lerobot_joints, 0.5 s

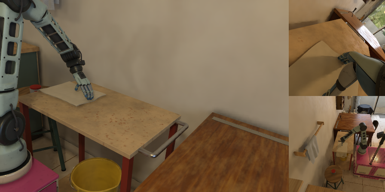R joints -20 8 -6 126 -34 58 125, 697 -45 817, 1 12 -99, 1 -99 -12, 81, tips 12 -16 100, 18 95 100, 4 98 102, -10 96 99, -24 93 82. Camera -100 -902 1304, 79 48 -38, 55 -83 10
{"j1.pos": -19.8, "j2.pos": 8.5, "j3.pos": -5.9, "j4.pos": 125.7, "j5.pos": -34.1, "j6.pos": 58.3, "j7.pos": 125.2, "grip.pos": 100, "thumb_x.pos": 12.2, "thumb_y.pos": -16.1, "thumb_z.pos": 100.2, "index_x.pos": 18.2, "index_y.pos": 94.9, "index_z.pos": 100.5, "middle_x.pos": 3.9, "middle_y.pos": 98.2, "middle_z.pos": 101.6, "ring_x.pos": -10.5, "ring_y.pos": 95.8, "ring_z.pos": 99.0, "little_x.pos": -24.1, "little_y.pos": 93.5, "little_z.pos": 81.9}

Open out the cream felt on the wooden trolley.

{"j1.pos": -14.6, "j2.pos": 7.5, "j3.pos": -9.7, "j4.pos": 127.4, "j5.pos": -36.4, "j6.pos": 53.6, "j7.pos": 119.1, "grip.pos": 100, "thumb_x.pos": 12.2, "thumb_y.pos": -16.1, "thumb_z.pos": 100.2, "index_x.pos": 18.5, "index_y.pos": 94.4, "index_z.pos": 101.2, "middle_x.pos": 2.9, "middle_y.pos": 99.2, "middle_z.pos": 101.5, "ring_x.pos": -10.4, "ring_y.pos": 95.2, "ring_z.pos": 99.4, "little_x.pos": -23.6, "little_y.pos": 93.0, "little_z.pos": 82.3}
